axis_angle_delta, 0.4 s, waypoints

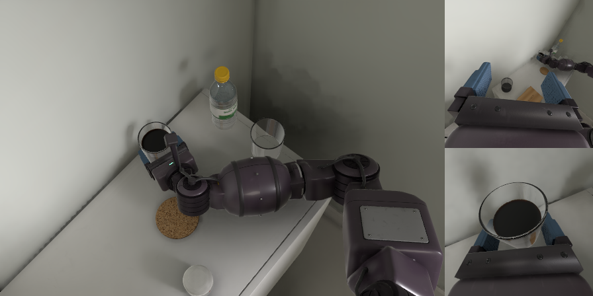R 760 -286 43, 89 -27 -35, -29 -96 1, 75. L 606 317 466, 64 -71 -28, -75 -67 0, 94. Camera 325 -50 1067, 29 -30 -91, -76 -65 -3

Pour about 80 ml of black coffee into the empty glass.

right position: -0.1 -0.1 0.4; rotation: 0.42 0.60 -0.69 0.1; gripper: 6.6
left position: 0.0 0.0 0.0
